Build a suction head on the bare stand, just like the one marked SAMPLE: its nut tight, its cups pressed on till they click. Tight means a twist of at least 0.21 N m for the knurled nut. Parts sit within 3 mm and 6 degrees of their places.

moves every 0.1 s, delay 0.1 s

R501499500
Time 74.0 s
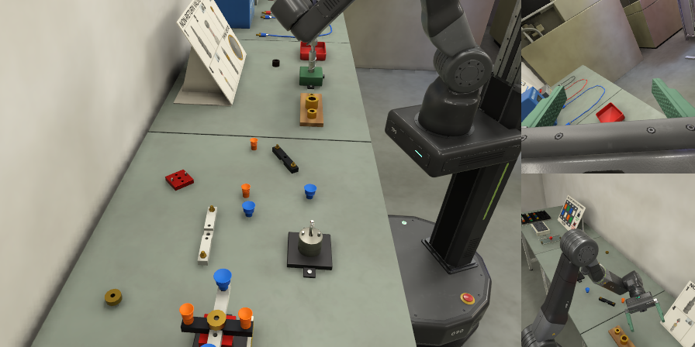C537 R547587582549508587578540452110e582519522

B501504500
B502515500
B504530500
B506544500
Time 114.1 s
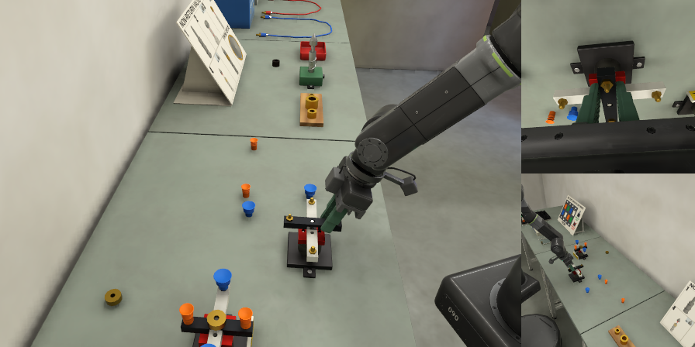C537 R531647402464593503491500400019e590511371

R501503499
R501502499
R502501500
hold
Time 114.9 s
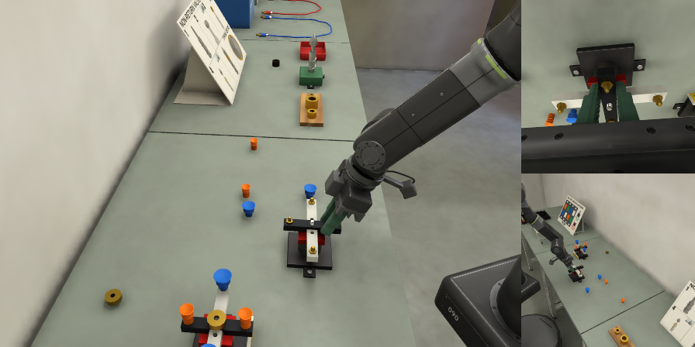C537 R531648402464593503492500400019e588512372

hold
R502501499
R502502500
R501504500
R501505500
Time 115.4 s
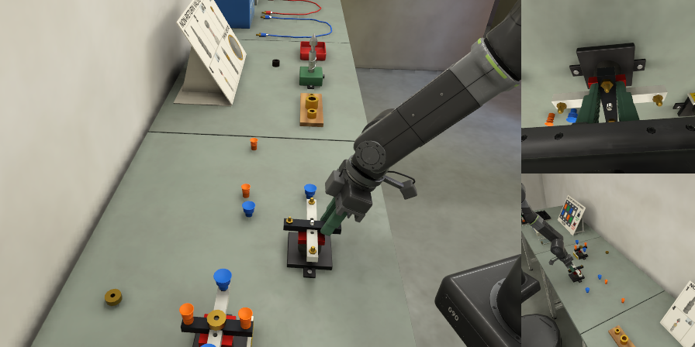C537 R531648402463593503492500400019e588512372

R500499500500500500500
R501499500500500499500
hold
R501500499
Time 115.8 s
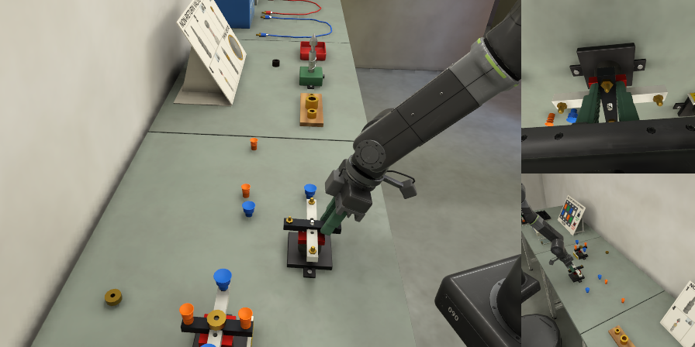C537 R531648402464593503492500400019e588512372

hold
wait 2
R501499499500500499500
R501498499500499498500
R501499499
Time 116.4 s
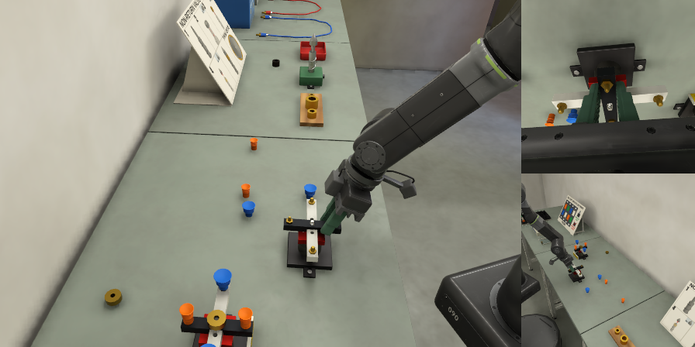C537 R531648402465594503492500400019e588512372

R501500500
R501501500
hold
hold
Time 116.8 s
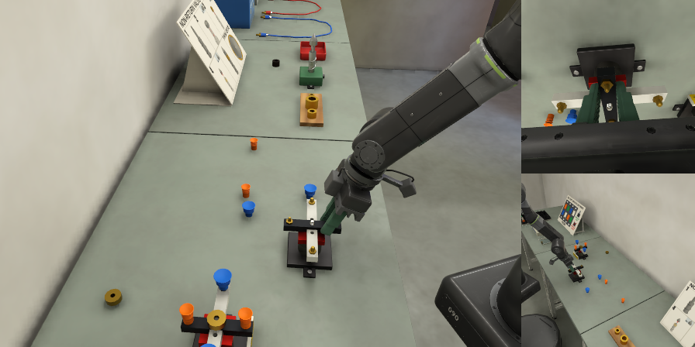C537 R531648402465594503493500400019e587512372

R500501500
R500501499
R501501499
hold
R501502500
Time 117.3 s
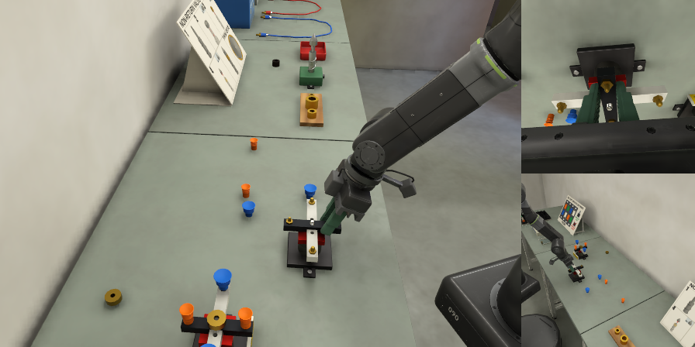C537 R531648402465594503492500400019e587512372

R501503500
R501504500
R501505500
R501506500
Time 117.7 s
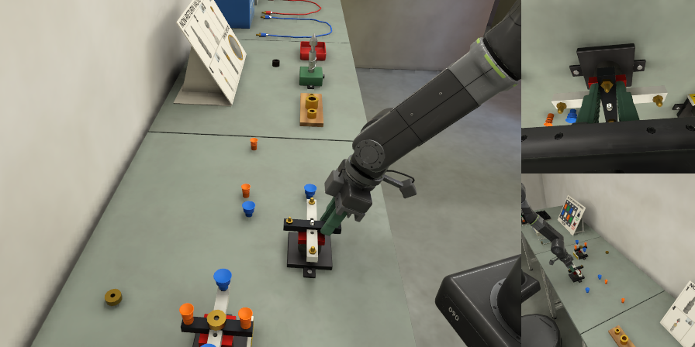C537 R531648402464593502492500400019e587512372

R500499500500500499500
R501499500
hold
hold
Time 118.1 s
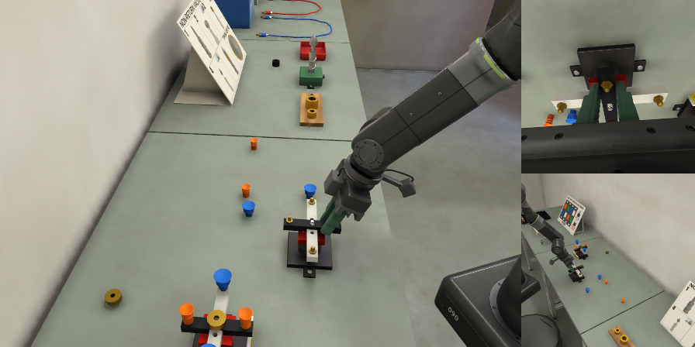C537 R531648402465594502493500400019e588512372

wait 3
R501499499
R501499499500500499500
hold
R501500499
R501501500
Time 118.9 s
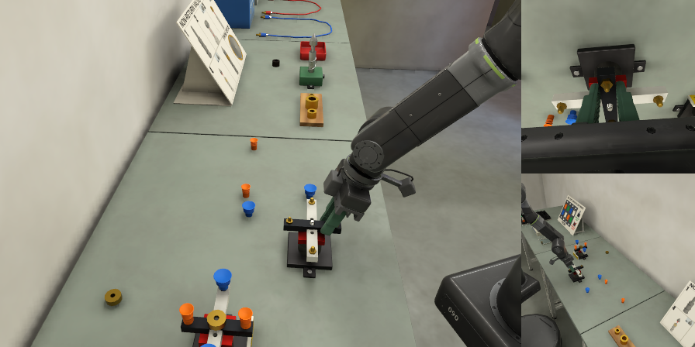C537 R531648402466594502492500400019e587512372

R500501500
R500501499
hold
R501500499
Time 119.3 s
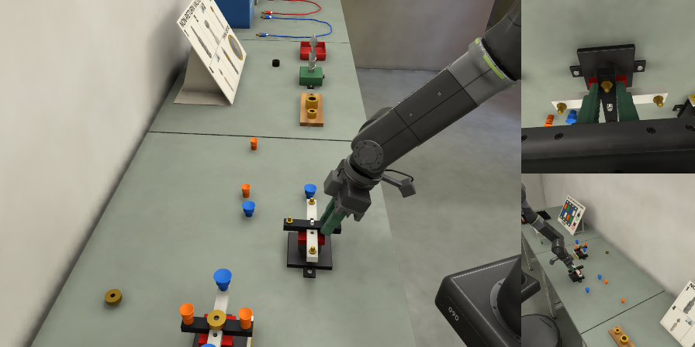C537 R531649402466594502492500400019e587512372

R502499499
R501499500
R501500500
R501502500
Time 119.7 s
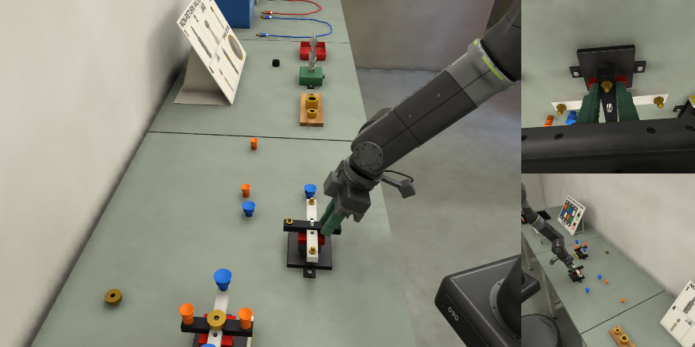C537 R531649402466594502492500400019e587512372

R501503499
R501502499
R501501499
hold
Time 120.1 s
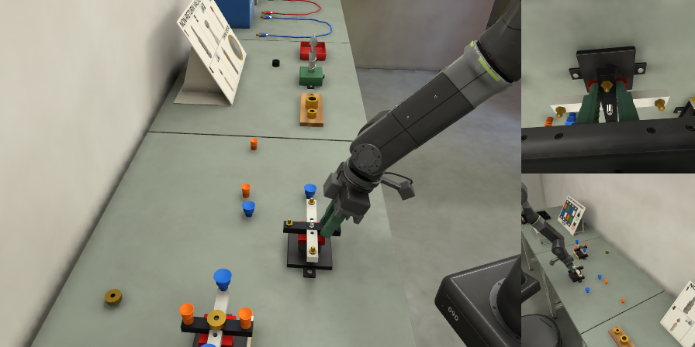C537 R531650402466594502492500400019e586513372

hold
R501499499
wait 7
R501499499500500500528
hold
hold
hold
hold
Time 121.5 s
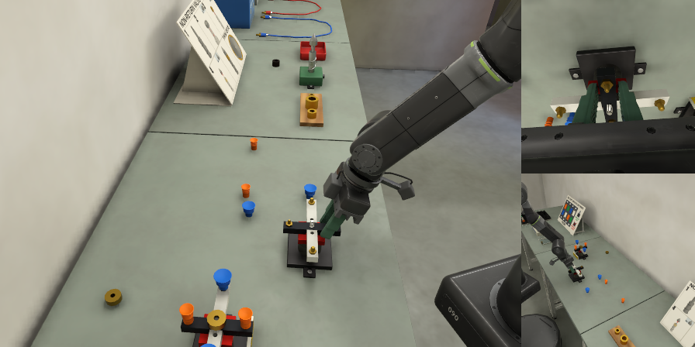C537 R532650402466594502492500400036e586513372

R500500500
R500498500
R499490500
R496481498501498500500
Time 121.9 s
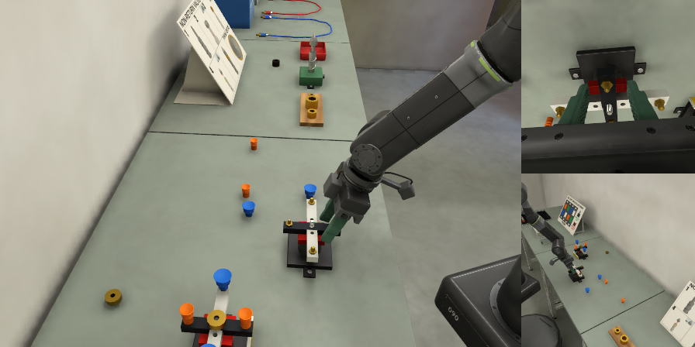C537 R531650402466594502492500400047e586513372

R482476492502490499500
R465477487503481497500
R453487485504475496500
R448498483505473496500
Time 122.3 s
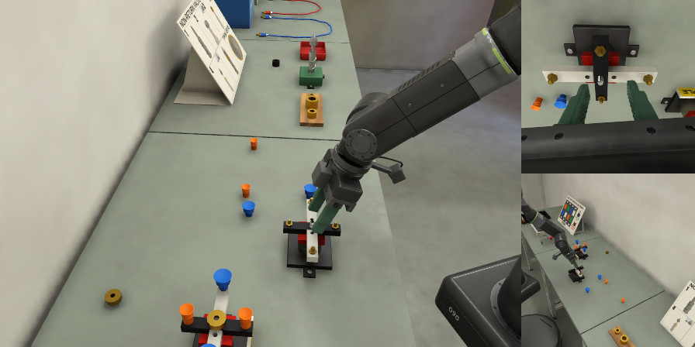C537 R523640399468595500507503400047e590511369

R447505482505472496500
R447507482504472496500
R448508482504472497500
R448508483504472497500
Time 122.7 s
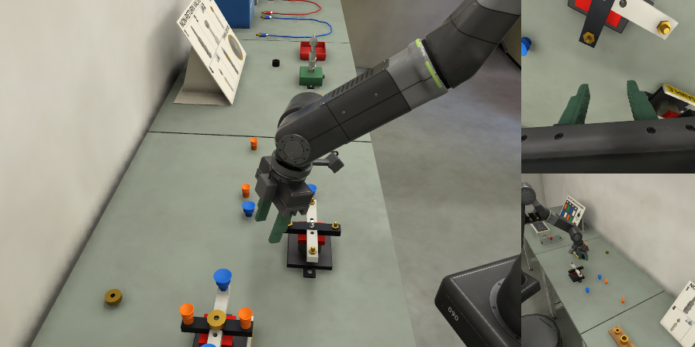C537 R500641392476597495548507413047e573518369

R449508483504472496500
R449508483505472497500
R449507483505472497500
R449507483504472497500
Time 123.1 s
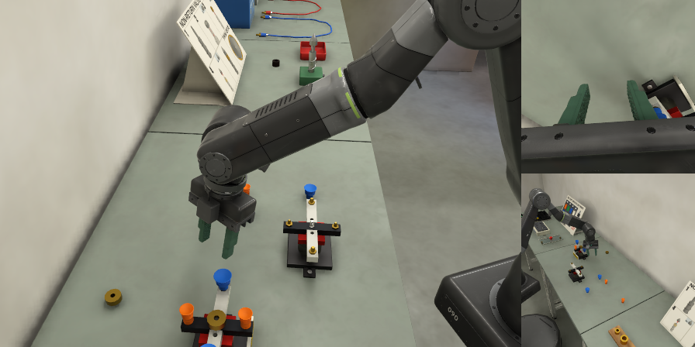C537 R476645385485599493581508442047e554529367

R449508484504472496500
R449508484505472496500
R449508485505473497500
R452509485504475498500
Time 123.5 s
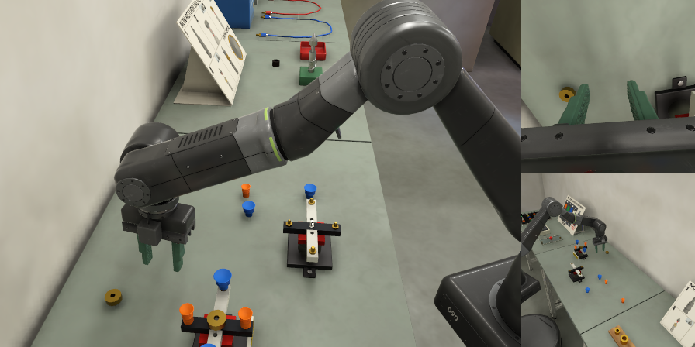C537 R453649378495600495598504482047e537547363

R461511488503479498500
R471512491502484499500
R482513494502490500500
R490513497501495500500
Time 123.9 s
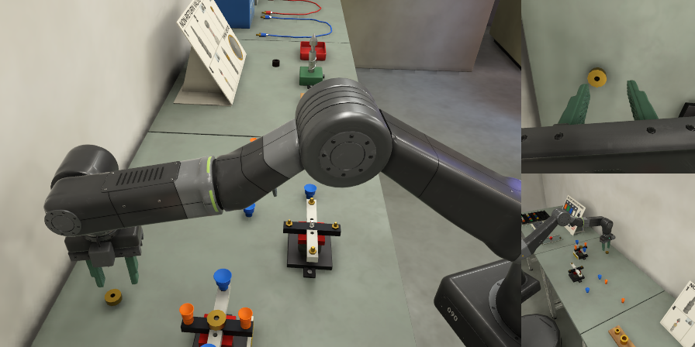C537 R435654373500600499599500514047e523568359

R496508498500498500500
R499503499
hold
hold
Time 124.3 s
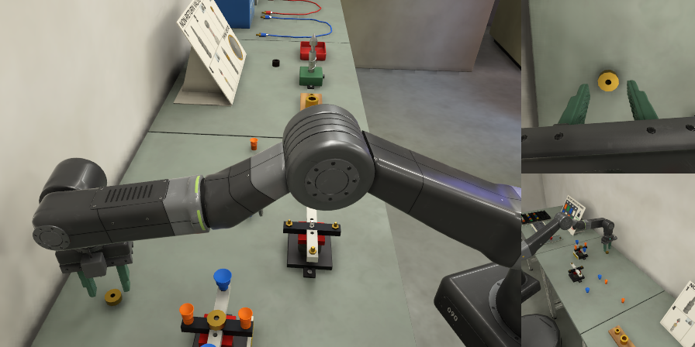C537 R432658372500600500598500519047e521574358

R501506500
R501513500
R501516500
R502514500
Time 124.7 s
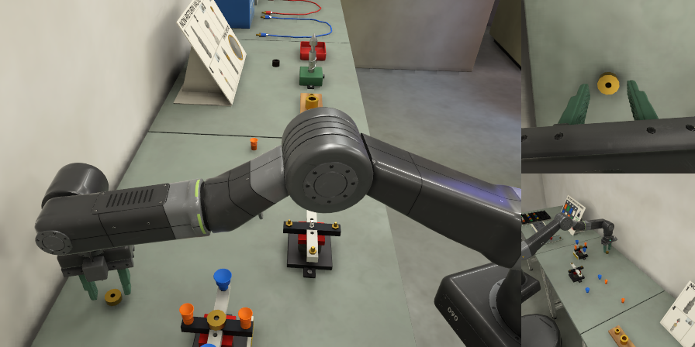C537 R432662373500600500598500519047e520576358

R502508500
hold
hold
hold
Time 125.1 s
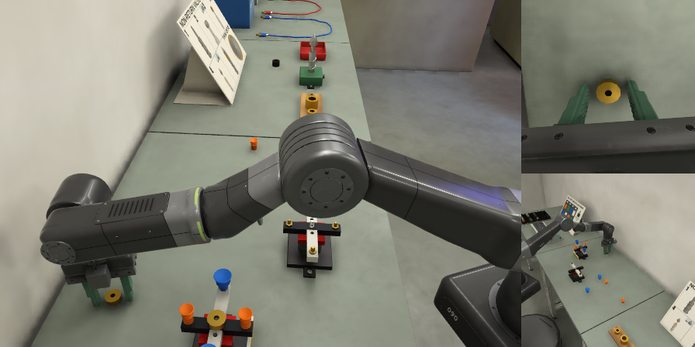C537 R432666373500600500598500519047e519577358

hold
R501499499500500500460
R501499499500500500460
R501499499500500500460
hold
R501499500500500501471
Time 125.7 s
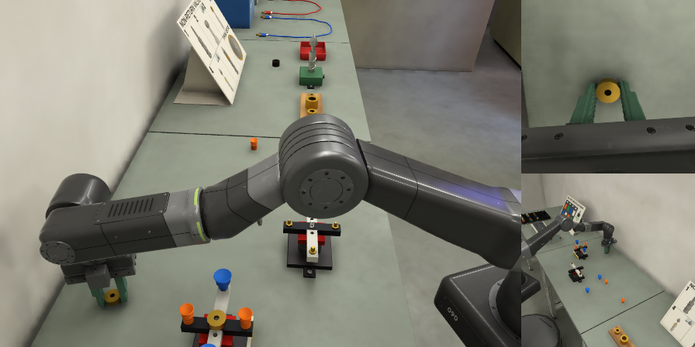C537 R432666372501600500598499519029e519578358

hold
R502498500
R506490501500499500500
R513482503500497500500
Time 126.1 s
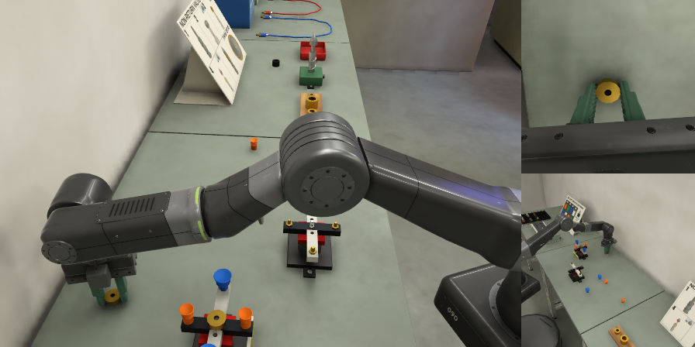C537 R433665373500600500598500519028e519577358

R527477508500494500500
R539478513500492500500
R546480515500490500500
R548484515501490499500
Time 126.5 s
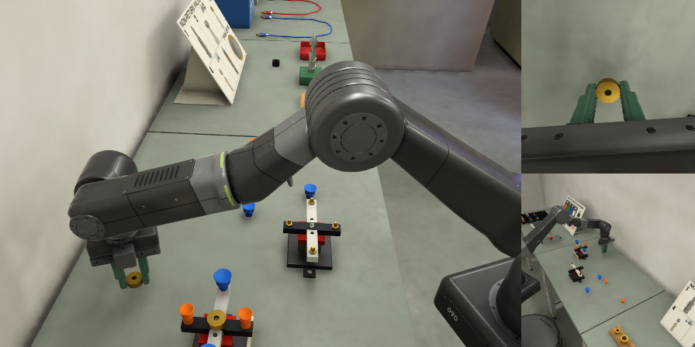C537 R445657377499600499596501529028e527561360

R549486515501490499500
R549487515500490500500
R549486515500489500500
R549486515500489499500
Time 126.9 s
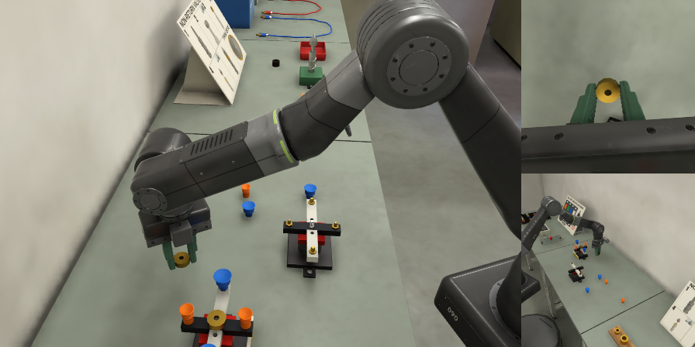C537 R467651384499600500590501544028e540543364

R548487516500490499500
R548487516500490500500
R549487515500490500500
R549487515501489499500
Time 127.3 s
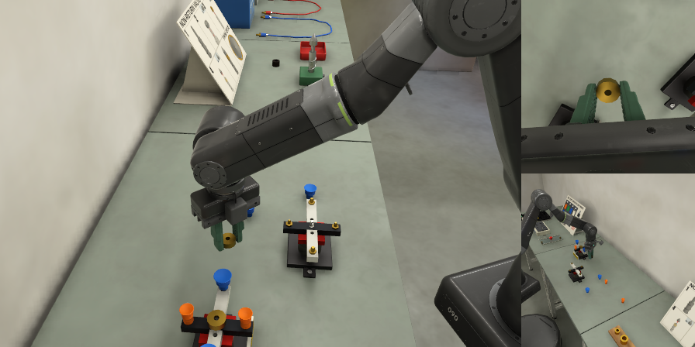C537 R488645390499600500582501557028e554529367

R548487515501489499500
R548487515500490500500
R548488515500490500500
R546491515500490500500
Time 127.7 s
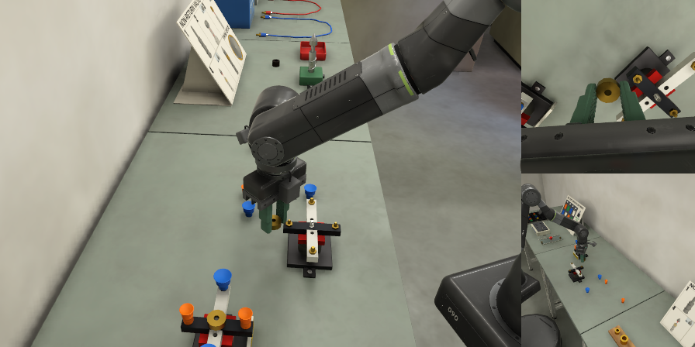C537 R509640397499600500572500570028e569520369

R538496512500492499500
R528500509500494499500
R517506505
R511510503501498500500
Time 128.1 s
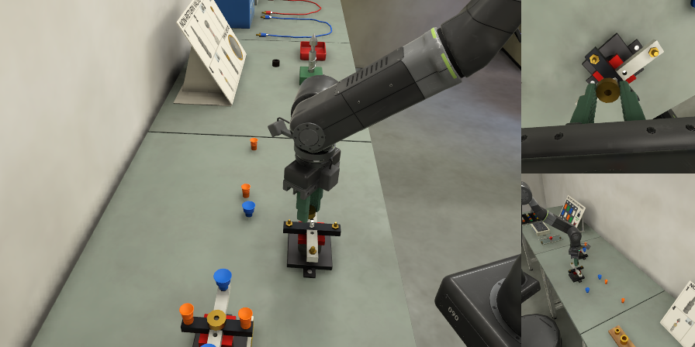C537 R524639402500600500563500577028e580515371

R505508501
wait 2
R501499499
hold
R501500499
